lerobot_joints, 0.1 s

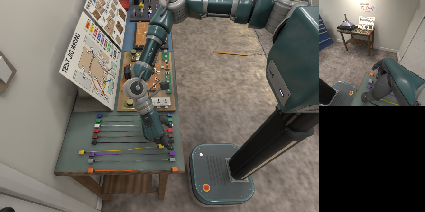R joints 85 24 -116 86 -35 51 133, 398 64 912, -56 0 -83, 0 100 0, 52, tips 15 0 125, 16 91 126, 6 43 74, -10 40 66, -22 39 59. Torso joints 751. Base. Camera 455 369 1550, -3 -57 -82, -100 3 1
{"j1.pos": 85.5, "j2.pos": 23.7, "j3.pos": -116.0, "j4.pos": 86.5, "j5.pos": -35.3, "j6.pos": 51.5, "j7.pos": 132.8, "grip.pos": 54, "thumb_x.pos": 15.4, "thumb_y.pos": 0.3, "thumb_z.pos": 124.6, "index_x.pos": 15.5, "index_y.pos": 90.7, "index_z.pos": 125.6, "middle_x.pos": 6.0, "middle_y.pos": 43.4, "middle_z.pos": 74.2, "ring_x.pos": -9.8, "ring_y.pos": 40.2, "ring_z.pos": 65.9, "little_x.pos": -21.5, "little_y.pos": 39.1, "little_z.pos": 59.4, "t1.pos": 750.6, "forward.pos": 0.0, "left.pos": 0.0, "turn_left.pos": 0.0}

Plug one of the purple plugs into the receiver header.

{"j1.pos": 82.7, "j2.pos": 22.4, "j3.pos": -115.9, "j4.pos": 83.7, "j5.pos": -34.9, "j6.pos": 51.9, "j7.pos": 131.2, "grip.pos": 47, "thumb_x.pos": 15.4, "thumb_y.pos": 6.3, "thumb_z.pos": 124.6, "index_x.pos": 15.5, "index_y.pos": 85.7, "index_z.pos": 125.6, "middle_x.pos": 6.0, "middle_y.pos": 43.4, "middle_z.pos": 75.0, "ring_x.pos": -9.4, "ring_y.pos": 39.9, "ring_z.pos": 66.0, "little_x.pos": -21.1, "little_y.pos": 38.5, "little_z.pos": 59.5, "t1.pos": 750.6, "forward.pos": 0.0, "left.pos": 0.1, "turn_left.pos": 0.0}
